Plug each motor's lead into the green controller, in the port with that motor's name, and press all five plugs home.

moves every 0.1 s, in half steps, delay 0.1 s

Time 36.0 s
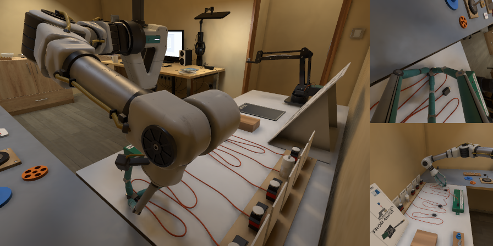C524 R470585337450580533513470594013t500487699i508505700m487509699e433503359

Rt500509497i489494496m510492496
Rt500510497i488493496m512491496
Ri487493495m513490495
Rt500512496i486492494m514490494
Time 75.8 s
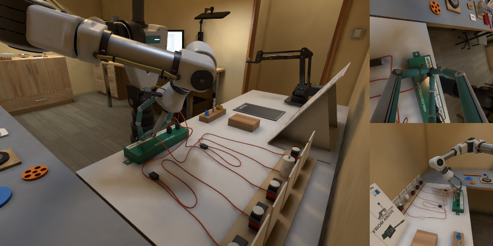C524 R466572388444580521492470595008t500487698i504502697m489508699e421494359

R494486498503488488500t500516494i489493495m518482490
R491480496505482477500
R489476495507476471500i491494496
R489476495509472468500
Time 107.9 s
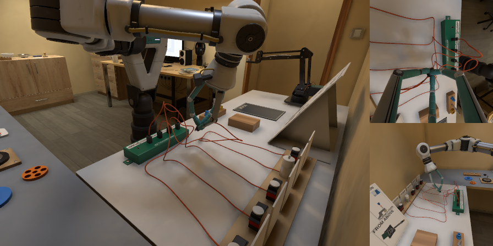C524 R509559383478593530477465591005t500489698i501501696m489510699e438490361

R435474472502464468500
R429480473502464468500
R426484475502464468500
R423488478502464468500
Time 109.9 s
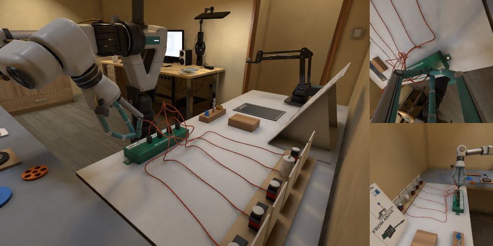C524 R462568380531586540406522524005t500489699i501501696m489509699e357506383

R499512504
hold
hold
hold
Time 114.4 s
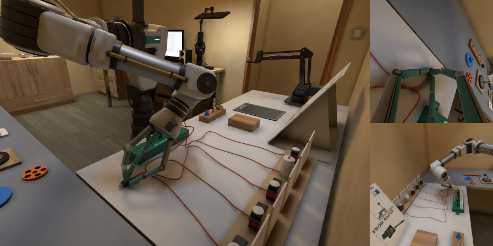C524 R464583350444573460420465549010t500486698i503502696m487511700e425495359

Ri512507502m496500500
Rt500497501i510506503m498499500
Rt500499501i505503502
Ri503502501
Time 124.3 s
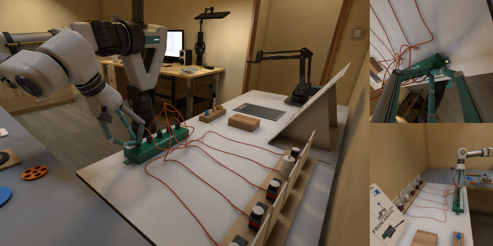C524 R462573380530588536405524522006t500488698i503501697m489507699e356509384

Rt499521491i494496498m523476486
R499506504497500501500t499524490i492495497m526474484
Rt499526489i489493496m529473482
Rt499523490m526474483
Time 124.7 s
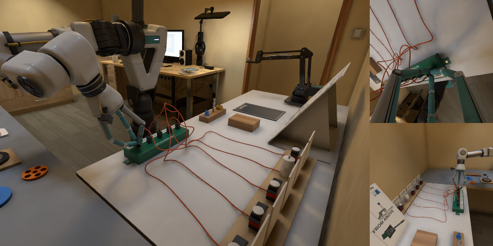C524 R462574380530589536405523522006t500488698i502501697m489507699e356509384

Rt499523490i490494496
Rt499523490
R502506504499500502500t499524491i491494497
R502512504498500503500t499524491i491495497m526474484
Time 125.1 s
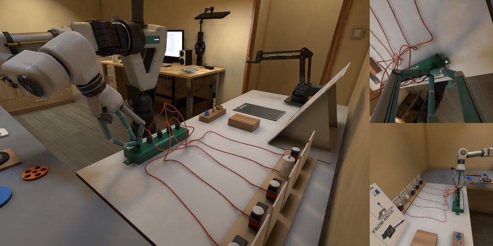C524 R462574380530589535405523521006t500488697i502500697m489507698e356509384

R502514504t499524491i492495497
R502516504498500503500t499524490m526473483
R501516503500500500500t499524490
R499516502505500496500t498524490
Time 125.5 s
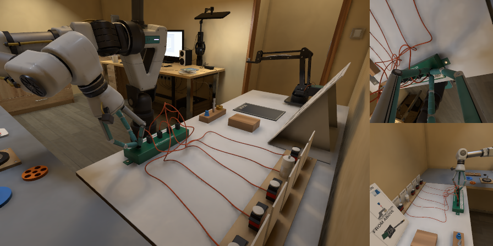C524 R462575380529589534405522521006t500487697i502501697m489507698e357509384

R497510501507500493500t498524491i493495498
Rt498524491
Rt498524490i494496498
Rt498524490
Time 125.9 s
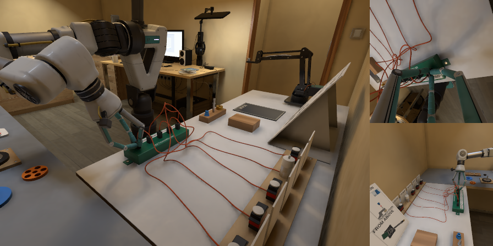C524 R462576380532587537406525522006t500487698i502500697m489507698e356509385

Rt498524490
Rt498524490
Rt499522492m524474485
R501500503502500501500t499519493i496497499m520477488
R501494503503500499500t499517494i497498499m518480489
R501494503t499515495i498499500m517481491
Rt499514496m515482492
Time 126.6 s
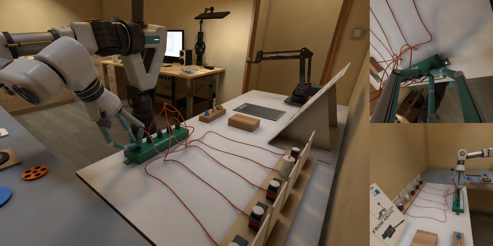C524 R462576380532587538406524522006t500487698i502501697m489507698e356509385

Rt499511497i499500500m512485494
Rt499509497i501501500m509488495
Rt499508497
Rt499509497m509489495
Rt500504499m504494498
R501498503t500500501m500499500
R497496501t500499500m499500500
R494490498t500499500i501501500m499500500
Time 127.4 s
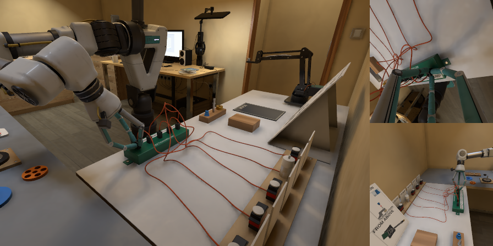C524 R462575380532587539406525522009t500486699i504502698m488508699e356509385

R488478492t500498499i502501500m498500500
R478460483t500498499i503501500m498501499
R464442479t500490500i512507501m492504500e482514520
R448426478t500487501i517510501m489506500
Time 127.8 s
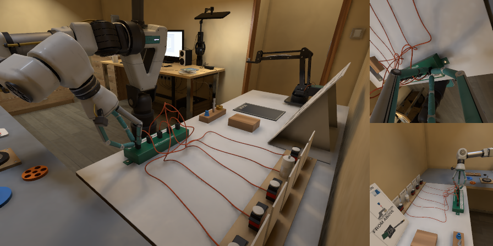C524 R460573378532587539406525522013t500484698i506503698m486509699e355509386

R437418487t500491501i515509501m492504501
R426414499
R424422514
R428432527i501501500e466524545
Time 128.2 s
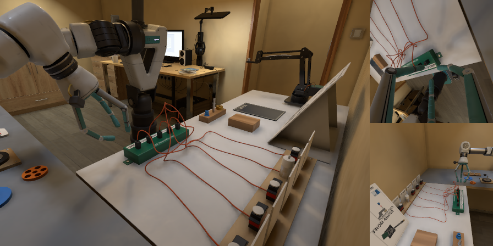C524 R451560375532587538406525523042t500472699i523513699m476514699e350512391

R440448530e472526539
R455462528
R471476519
hold
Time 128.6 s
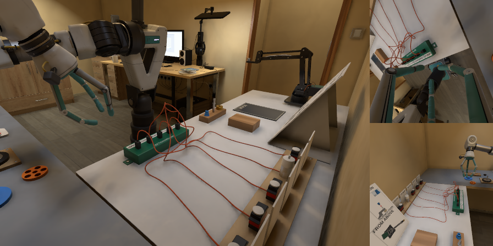C524 R440551379533587538406525523043t500472699i524514699m476514699e345516398

R493494507
hold
R499498504
hold
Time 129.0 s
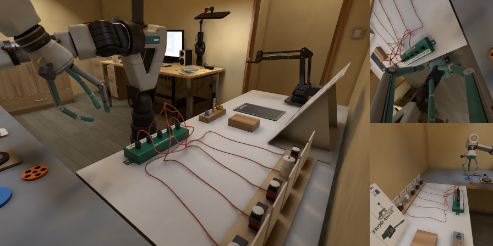C524 R438549380532587538406525522043t500472699i524514699m476514699e344517399

hold
hold
hold
hold
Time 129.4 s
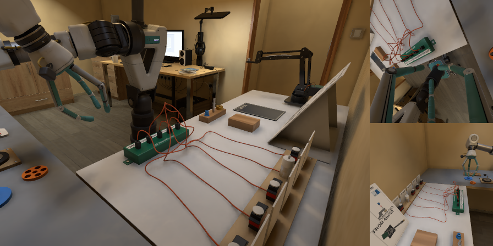C524 R438549381532587539406525522043t500472699i524514699m476514699e344517399

hold
hold
hold
hold
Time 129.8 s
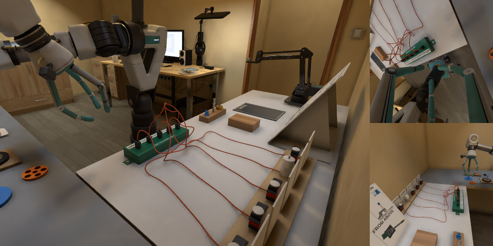C524 R438549381532587539406525522043t500472699i524514699m476514699e344517399

done
